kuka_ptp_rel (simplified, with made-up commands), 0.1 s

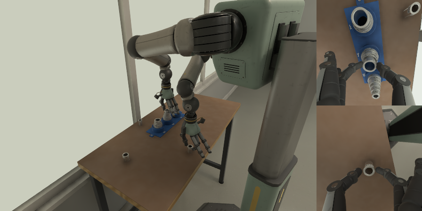R joints 67 -20 -119 91 -70 -21 23, 219 139 43, -2 0 -100, -100 0 2, 32, tips 0 -27 145, 23 102 130, 0 23 146, -23 99 132. L joints 82 10 -111 80 -67 -4 -19, 513 32 103, -2 1 -100, 100 1 -2, 28, tips 0 25 145, 23 -87 142, 0 -21 147, -23 -79 145. Torso joints 933. Base. Camera -272 716 645, 71 -55 -44, -63 -77 -5

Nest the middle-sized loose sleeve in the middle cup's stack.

R: GRIP(23.4)
L: PTP_REL {A1 -0.28, A2 -0.05, A3 -0.13, A4 -0.21, A5 0.23, A6 -0.16, A7 -0.14}
L: GRIP(13.4)
